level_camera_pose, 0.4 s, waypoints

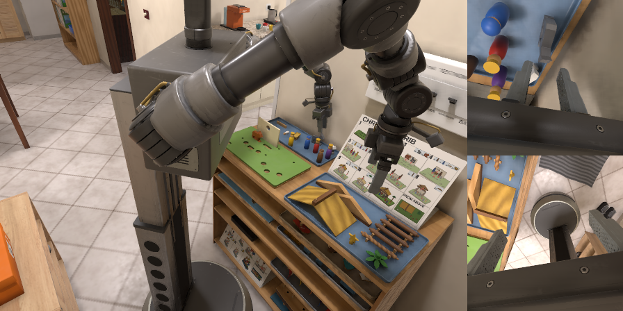R 363 452 556, 0 100 0, -34 0 -94, 110. L 477 750 1273, 21 98 -2, 65 -12 75, 34. Base. Camera 862, 2 59 80, 100 -4 0
R591613389500600500466500406110 L619688568521598498565488575034 B500500500

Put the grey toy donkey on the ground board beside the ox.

L620700569521598498565488575034
